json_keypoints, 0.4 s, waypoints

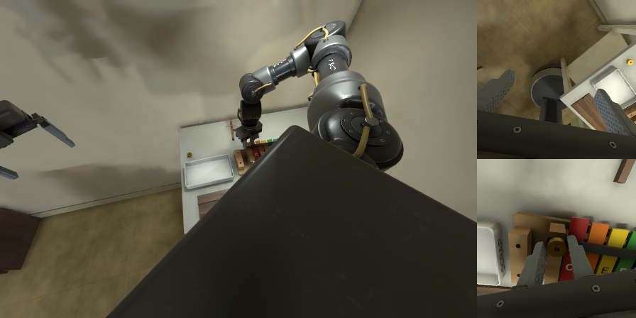R 374 -441 81, -1 0 -100, -25 -97 1, 31. L 589 102 372, 0 0 -100, 0 -100 0, 110. Base. Head -49 57. Camera 96 -53 689, 36 -41 -84, -75 -66 0
{"right": {"points": [375.3, -440.4, 201.4, 380.8, -416.5, 81.2, 368.0, -465.5, 81.5]}, "left": {"points": [589.2, 101.5, 492.3, 589.0, 36.5, 372.2, 589.2, 166.5, 372.3]}, "base": [0.0, 0.0, 0.000], "head": [-0.851, 1.000]}

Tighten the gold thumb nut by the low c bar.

{"right": {"points": [376.1, -439.7, 202.1, 359.8, -419.9, 82.2, 390.3, -460.4, 82.1]}, "left": {"points": [589.4, 101.8, 493.3, 589.4, 36.8, 373.3, 589.4, 166.8, 373.3]}, "base": [-0.1, 0.0, 0.000], "head": [-0.849, 1.001]}
